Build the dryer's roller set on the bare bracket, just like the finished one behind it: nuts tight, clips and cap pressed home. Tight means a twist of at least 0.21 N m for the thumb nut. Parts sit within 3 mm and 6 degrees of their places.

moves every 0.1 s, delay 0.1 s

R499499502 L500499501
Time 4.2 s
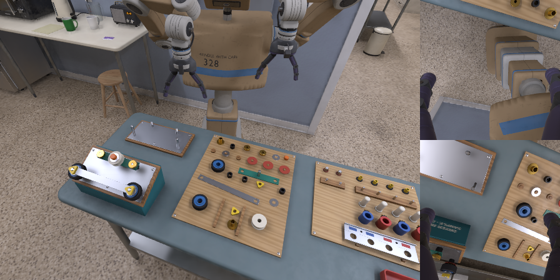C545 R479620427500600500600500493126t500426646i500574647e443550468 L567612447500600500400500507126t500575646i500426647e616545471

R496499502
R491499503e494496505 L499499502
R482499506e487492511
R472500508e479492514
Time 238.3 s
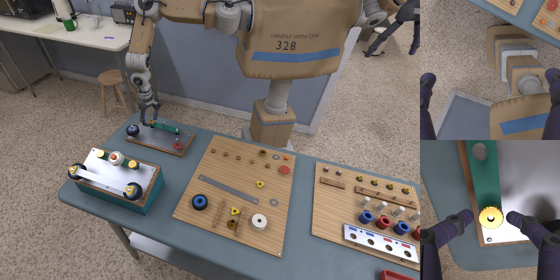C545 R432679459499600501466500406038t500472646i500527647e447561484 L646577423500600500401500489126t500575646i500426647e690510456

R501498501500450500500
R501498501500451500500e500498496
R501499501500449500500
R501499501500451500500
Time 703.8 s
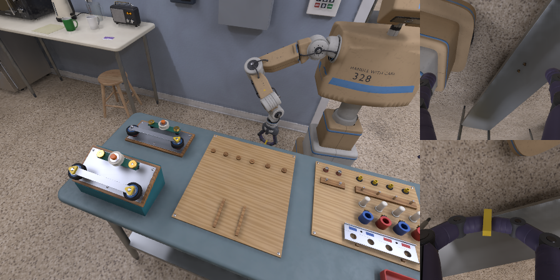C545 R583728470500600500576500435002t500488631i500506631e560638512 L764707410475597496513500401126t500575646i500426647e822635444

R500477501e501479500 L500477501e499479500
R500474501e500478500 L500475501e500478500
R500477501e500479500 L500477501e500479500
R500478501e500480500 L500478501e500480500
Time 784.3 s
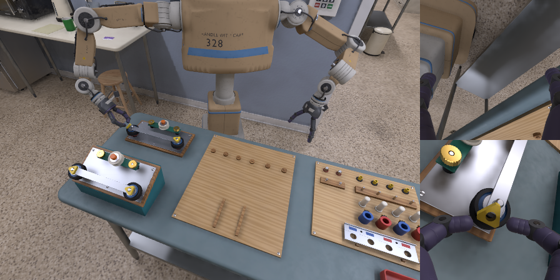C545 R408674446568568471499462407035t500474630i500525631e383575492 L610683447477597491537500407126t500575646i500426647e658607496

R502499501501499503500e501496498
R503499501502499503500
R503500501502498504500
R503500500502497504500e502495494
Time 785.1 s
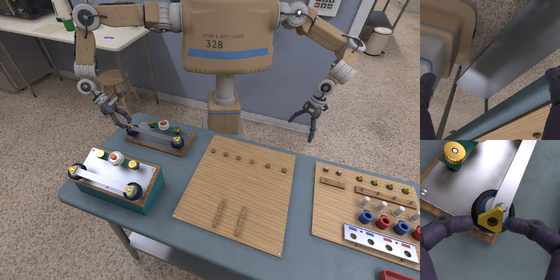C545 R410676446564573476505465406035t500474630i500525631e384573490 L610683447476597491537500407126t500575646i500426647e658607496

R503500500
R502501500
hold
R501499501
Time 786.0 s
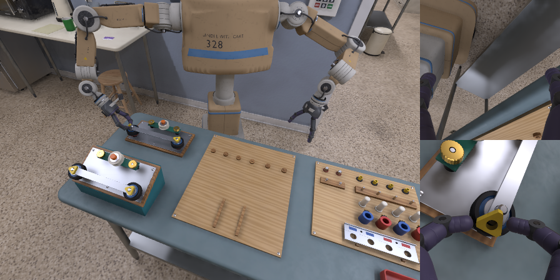C545 R411677445564573476504465406035t500474630i500525631e384574489 L610683447477597491537500407126t500575646i500426647e658607496

hold
Rt500505500i500495500
Rt500498500i500495500
Rt500498499i500498499
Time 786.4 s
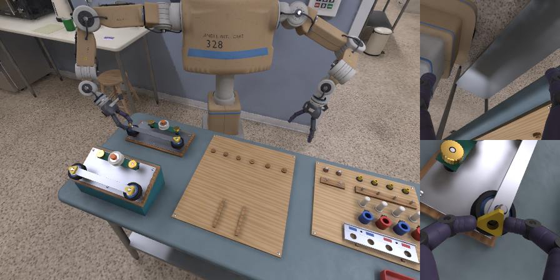C545 R411677445564573476505465406026t500477630i500520631e384574489 L610683447477597491537500407126t500575646i500426647e658607496

Rt500501498i500495497
Rt500503498i500495497
Rt500504499i500495498
hold
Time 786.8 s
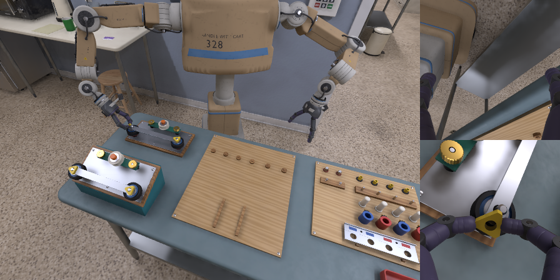C545 R411677445564573476505465406022t500478629i500517629e384574489 L610683447476597491537500407126t500575646i500426647e658607496

Ri500497500
hold
R501498501i500496499
Rt500503499i500495498
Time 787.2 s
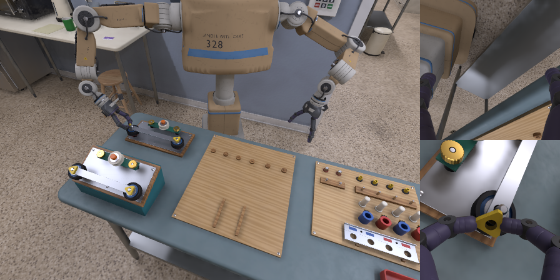C545 R411677445564573476504465406022t500479629i500517630e384574489 L610683447477597491537500407126t500575646i500426647e658607496

hold
Rt500504499
hold
Rt500503500i500497500
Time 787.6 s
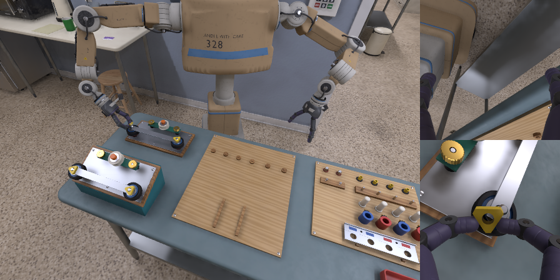C545 R411677445564573476505466406016t500480629i500513628e384574489 L610683447477597491537500407126t500575646i500426647e658607495

Rt500503499
Ri500498499
Rt500505499i500496499
Ri500498500
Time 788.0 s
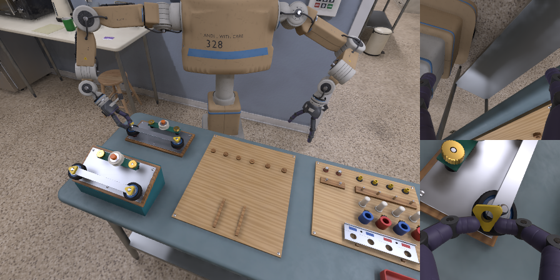C545 R411677445564573476504466406013t500482629i500511628e384574489 L610683447477597491537500407126t500575646i500426647e658607495

hold
R502498499500500500500
R502498499t500503499
hold
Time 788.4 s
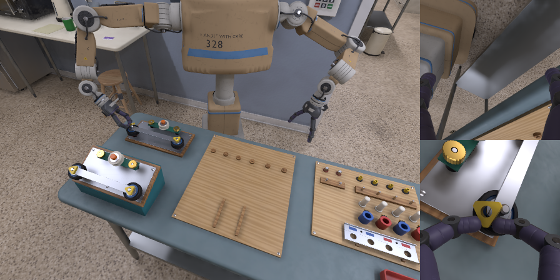C545 R410677446564573477504466406011t500483629i500510629e384574489 L610683448477597491537500407126t500575646i500426647e658608495

R501498501
hold
Rt500504499i500497499
hold
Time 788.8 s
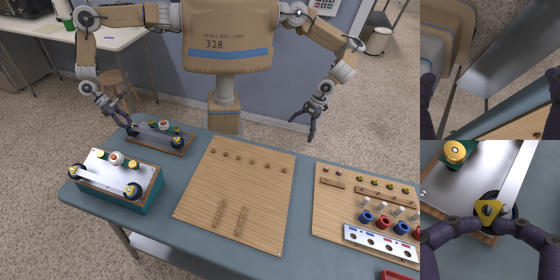C545 R410677446564573477505466406008t500484629i500509628e384574489 L610683447477597491537500407126t500575646i500426647e658608495

R501498501
Ri500499500
Rt500504499i500499500
hold
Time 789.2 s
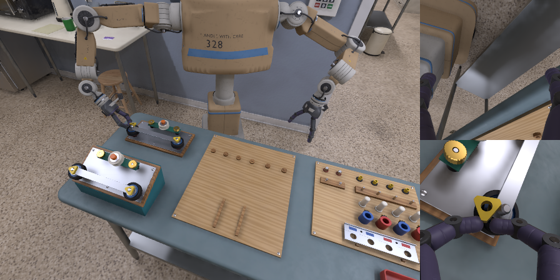C545 R410677446564573477504466406006t500485629i500507628e384574489 L610683447477597491537500407126t500575646i500426647e658607495

hold
Rt500502500i500501501
Rt500499500i500507502
Rt500496501i500511503
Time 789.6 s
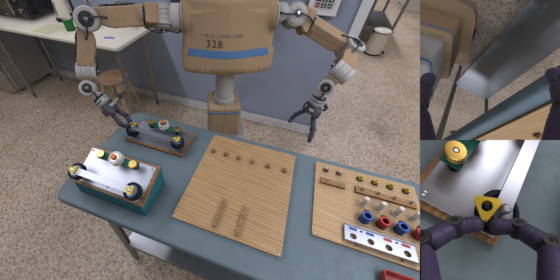C545 R410677446564573477504466406009t500484630i500510629e384574489 L610683447477597491537500407126t500575646i500426647e658608495

Rt500496501i500510502
Rt500496501
hold
Rt500499500
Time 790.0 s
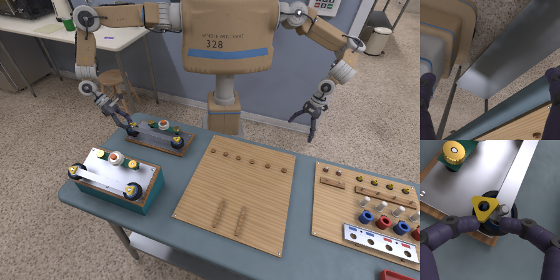C545 R411677446564573476505466406021t500480631i500518631e384574489 L610683447476597491537500407126t500575646i500426647e658607495

Ri500501500
Rt500501499
hold
Rt500501500
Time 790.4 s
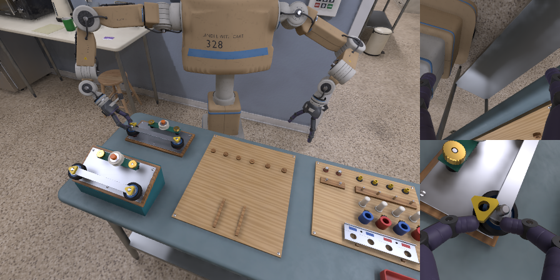C545 R411677446564573476504466406021t500481630i500518631e384574489 L610683447477597491537500407126t500575646i500426647e658607496

hold
hold
hold
hold
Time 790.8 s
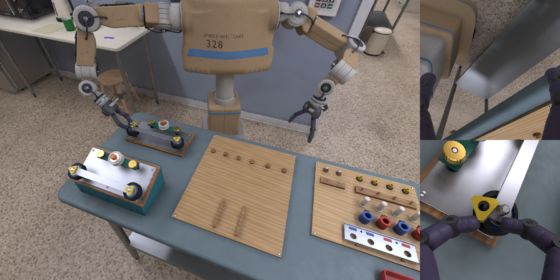C545 R410677446564573476504466406021t500481630i500518631e384574489 L610683447477597491537500407126t500575646i500426647e658607496

hold
R500498501t500493500i500507500
R499497501
R497496502500500501500e499498505
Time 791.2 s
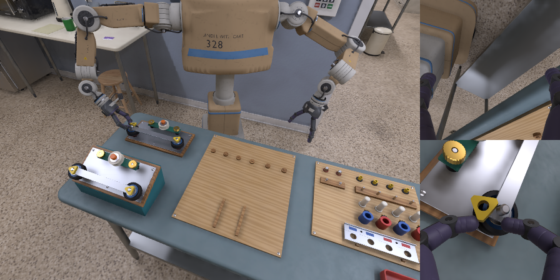C545 R410677446564573477505466406032t500475630i500524631e384574489 L610683447476597491537500407126t500575646i500426647e658607496

R497495504500499501500
R498491503499498502500
R499488502498497503500
R500489502498496505500
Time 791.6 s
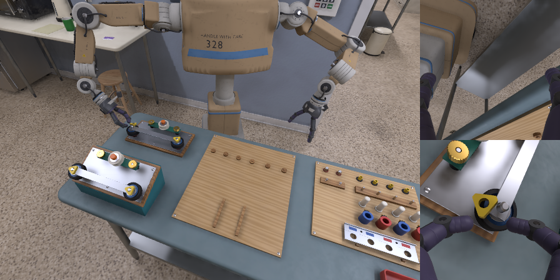C545 R409673447562575477509464407035t500474630i500525631e384570490 L610683447477597491537500407126t500575646i500426647e658608495

R500491503497494507500
R501492503496491508500
R502492503496489510500
R503493503496489511500
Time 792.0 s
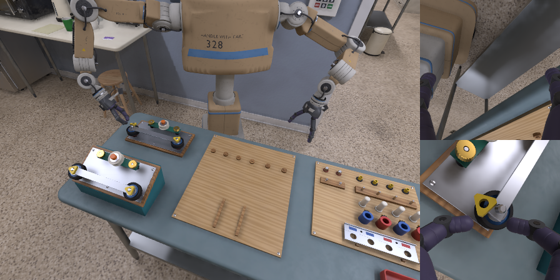C545 R409671447555581480524462411035t500474630i500525631e387562486 L610683447477597491537500407126t500575646i500426647e658608495

R503494502496489511500
R503495503496490511500
R503495503495489511500
R503496503495489511500
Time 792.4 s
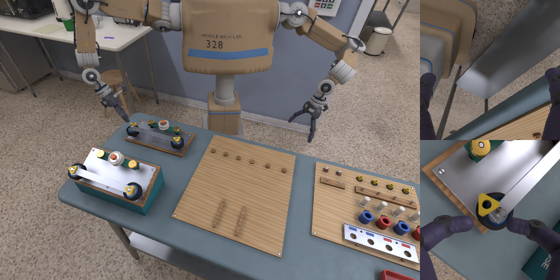C545 R409670448544588483545462419035t500474630i500525631e391554481 L610683447477597491537500407126t500575646i500426647e658608495

R503497503495489511500
R503498503495489511500
R503498503496490511500
R503498503496490511500
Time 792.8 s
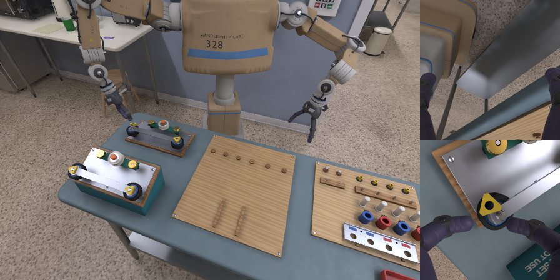C545 R410669449530594482565467432035t500474630i500525631e396549477 L610683447477597491537500407126t500575646i500426647e658608495

R504499503495489511500
R504499503495489511500
R504499503496490510500e503496497
R504500503496490511500
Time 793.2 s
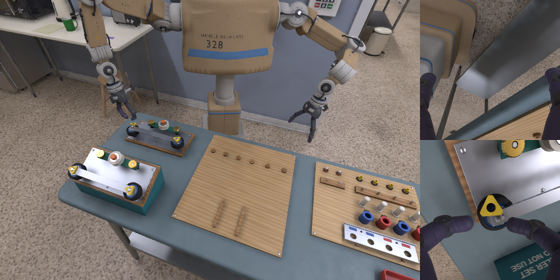C545 R411669450519596480579473444035t500474630i500525631e399546475 L611683447476597491537500407126t500575646i500426647e658607496

R503500503495490511500e501500500
R504499502495489511500e498502503
R504499502495489511500
R503500502495489511500
